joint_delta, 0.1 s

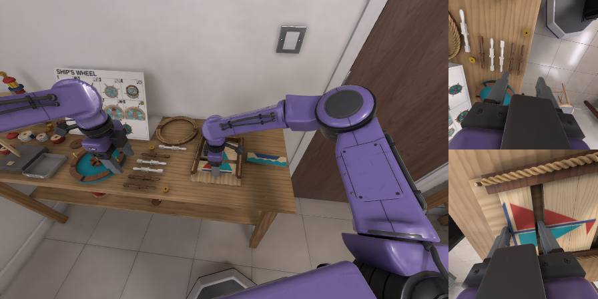R joints 113 17 49 87 -43 -71 4, 532 -80 23, 0 0 -100, 94 -33 0, 60. L joints 141 37 40 101 -27 -87 -44, 504 213 183, 0 0 -100, -94 33 0, 59. Torso joints 679. Base. Camera 127 -17 593, 64 -15 -75, -22 -98 0

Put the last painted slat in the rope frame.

R504501501501504496500500 B500500500
